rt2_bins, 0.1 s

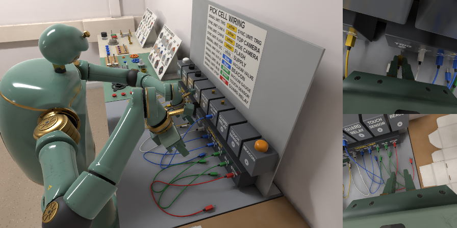R 455 -379 257, 50 0 -87, 0 -100 0, 22. L 629 -14 55, 50 0 -87, 0 -100 0, 12. Camera 281 -844 742, 23 78 -58, 96 -29 0

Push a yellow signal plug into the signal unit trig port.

0 128 128 128 128 128 128 205 130 128 128 128 128 128 255
